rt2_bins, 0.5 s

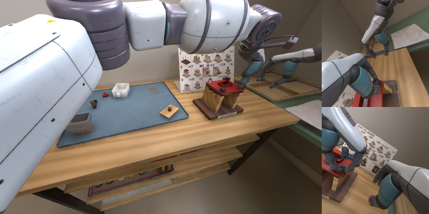R 704 -590 166, 11 5 -99, 99 11 11, 45, tips 22 25 153, 29 90 155, 6 91 154. L 690 -450 170, 0 0 -100, -56 83 0, 9, tips 21 -38 153, 24 -78 155, 9 -56 85. Camera 263 -9 400, 78 -8 -62, -11 -99 0

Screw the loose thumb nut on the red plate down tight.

0 128 128 128 128 128 128 158 128 128 128 128 128 128 128 128 128 128 128 128 128 128 128 255 122 124 128 133 131 128 128 128 129
